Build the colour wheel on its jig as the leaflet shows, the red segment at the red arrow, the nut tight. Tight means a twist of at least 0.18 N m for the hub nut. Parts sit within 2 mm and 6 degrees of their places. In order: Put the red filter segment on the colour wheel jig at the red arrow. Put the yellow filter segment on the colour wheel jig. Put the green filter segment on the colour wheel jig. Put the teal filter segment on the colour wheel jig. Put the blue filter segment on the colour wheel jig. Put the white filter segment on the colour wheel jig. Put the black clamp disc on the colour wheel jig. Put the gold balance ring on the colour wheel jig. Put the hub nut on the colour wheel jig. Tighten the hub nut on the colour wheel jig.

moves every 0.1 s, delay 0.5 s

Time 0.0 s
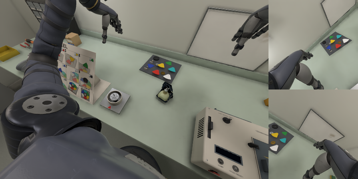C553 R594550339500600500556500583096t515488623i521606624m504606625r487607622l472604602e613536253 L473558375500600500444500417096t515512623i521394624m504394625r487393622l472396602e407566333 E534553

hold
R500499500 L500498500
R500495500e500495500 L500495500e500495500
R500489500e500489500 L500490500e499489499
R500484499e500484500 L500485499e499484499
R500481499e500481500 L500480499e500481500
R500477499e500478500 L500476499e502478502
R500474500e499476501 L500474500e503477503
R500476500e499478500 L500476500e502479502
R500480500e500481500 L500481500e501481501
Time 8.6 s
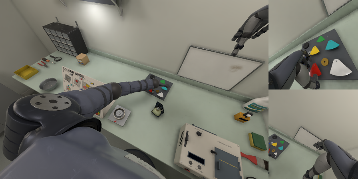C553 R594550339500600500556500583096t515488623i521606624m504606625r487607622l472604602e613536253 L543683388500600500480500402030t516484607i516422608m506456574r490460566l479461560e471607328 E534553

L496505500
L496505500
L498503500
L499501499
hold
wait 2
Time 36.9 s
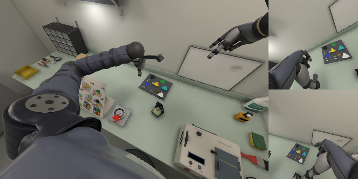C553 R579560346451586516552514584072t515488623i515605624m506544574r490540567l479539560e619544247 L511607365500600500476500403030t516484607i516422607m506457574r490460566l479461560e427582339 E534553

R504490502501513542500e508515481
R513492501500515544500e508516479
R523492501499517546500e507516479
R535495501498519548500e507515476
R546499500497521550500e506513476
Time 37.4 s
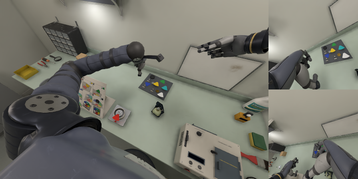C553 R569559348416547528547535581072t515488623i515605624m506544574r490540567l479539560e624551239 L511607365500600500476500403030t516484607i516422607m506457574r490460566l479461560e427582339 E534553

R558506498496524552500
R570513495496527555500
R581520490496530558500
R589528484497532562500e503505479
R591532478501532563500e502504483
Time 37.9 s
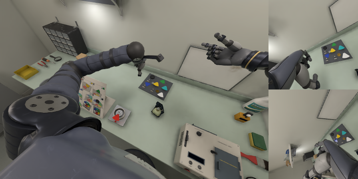C553 R578552350424468556522569569072t515488623i515605624m506544574r490540567l479539560e628559228 L511607365500600500476500403030t516484607i516422607m506457574r490460566l479461560e427582339 E534553

R585535473505532561500e502500486
R576535469508531557500e501499492
R566531468511531553500e501497494
R557530466515530550500e501496496
R549528465518531547500e501495497
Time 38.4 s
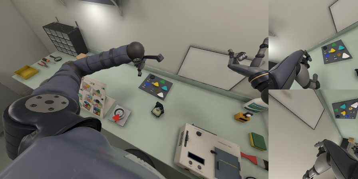C553 R621559347518438577476573564072t515488623i515605624m506544574r490540567l479539560e630564216 L511607365500600500476500403030t516484607i516422607m506457574r490460566l479461560e427582339 E534553

R541526465520531543500e501494498
R534524466521531539500e501494498
R528523466522532536500e500497498
R523522467522533534500e500497498
R518520468522533530500e501494500
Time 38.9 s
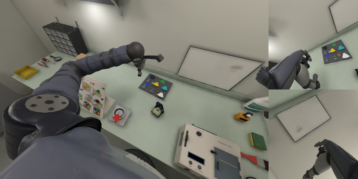C553 R660577331590486541465529589072t515488623i515605624m506544574r490540567l479539560e630564211 L511607365500600500476500403030t516484607i516422607m506457574r490460566l479461560e427582339 E534553

R514518469521533526500e501494500
R510516471520533524500e500497497
R507515472519532521500e500497497
R504514473517532518500e500497498
R503511475516531516500e500497498
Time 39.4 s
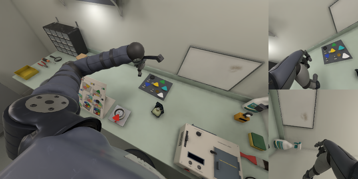C553 R680595310586551494518482597072t515488623i515605624m506544574r490540567l479539560e630562209 L511607365500600500476500403030t516484607i516422607m506457574r490460566l479461560e427582339 E534553

R501509478515529514500e500497498
R500508479513528512500e500497498
R499507481510526511500e500497499
R498505483509524509500e500498499
R498504485508522507500e500498499
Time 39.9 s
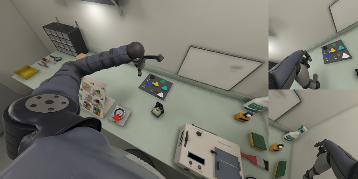C553 R684606292541589481582474551072t515488623i515605624m506544574r490540567l479539560e631559208 L511607365500600500476500403030t516484607i516422607m506457574r490460566l479461560e427582339 E534553

R498503487506519506500e500496499
R497503489505516505500e500499499
R498501491504514504500e500499500
R498502492503512504500e500499501
R498501494503509503500e500499499
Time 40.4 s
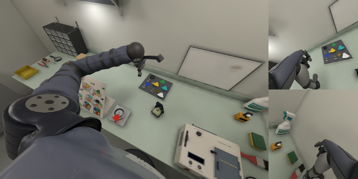C553 R683611282514598490599486504072t515488623i515605624m506544574r490540567l479539560e631558208 L510607365500600500476500403030t516484607i516422607m506457574r490460566l479461560e427582339 E534553

R498501496502506502500e500500499
R499500497e500500499
R500500499500501500500e500499500
hold
L500500500
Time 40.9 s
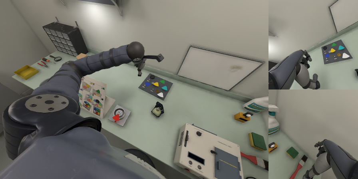C553 R681612276502600499595498469072t515488623i515605624m506544574r490540567l479539560e631557207 L511607365500600500476500403030t516484607i516422607m506457574r490460566l479461560e427582339 E534553

hold
hold
B500500505
B500500514
B500500525
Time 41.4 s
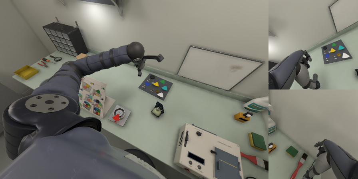C553 R681612275500600500593500464072t515488623i515605624m506544574r490540567l479539560e631557207 L511607365500600500476500403030t516484607i516422607m506457574r490460566l479461560e427582339 E534553

R498499502 L498500501 B500500534
B500500543
R499499502 B500500551
B500500559
R499500501 L499500500 B500500565
L498500500 B500500571
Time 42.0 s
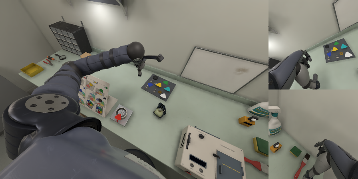C553 R681613275500600501593500464072t515488623i515605624m506544574r490540567l479539560e630557205 L510607365500600500476500403030t516484607i516422607m506457574r490460566l479461560e428582340 E534553

L498500500500499500500 B500500576
B500500579
B500500581
R500499500 B500500582
B500500582
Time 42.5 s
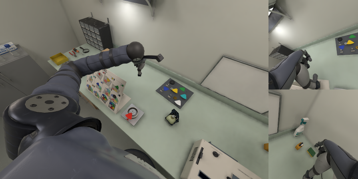C553 R680612275500600501593500464072t515488623i515605624m506544574r490540567l479539560e630557204 L510607365500600500476500403030t516484607i516422607m506457574r490460566l479461560e429582341 E534553

B500500580
B500500577
B500500573
R500500499 B500500568
B500500562
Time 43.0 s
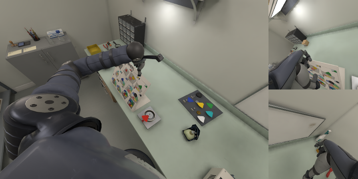C553 R680612275500600500593500464072t515488623i515605624m506544574r490540567l479539560e630557203 L510607365500600500477500403030t516484607i516422607m506457574r490460566l479461560e430582341 E534553

B500500555
R500500498 L501500499 B500500546
B500500537
B500500528
R501500499 B500500519
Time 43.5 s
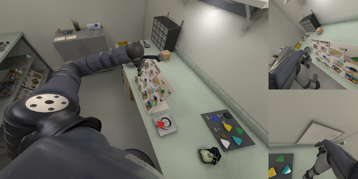C553 R681612275500600500593500464072t515488623i515605624m506544574r490540567l479539560e631557204 L510607365500600500477500403030t516484607i516422607m506457574r490460566l479461560e429582340 E534553

R501500498 L501499500500501500500 B500500509
L502499500
hold
hold
hold
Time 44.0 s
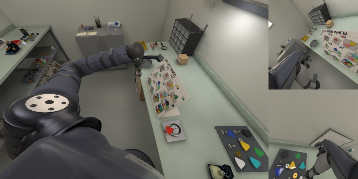C553 R681612275500600500593500464072t515488623i515605624m506544574r490540567l479539560e631557206 L510607365500600500477500403030t516484607i516422607m506457574r490460566l479461560e428582339 E534553

R500500500
hold
L500500499
hold
hold
hold
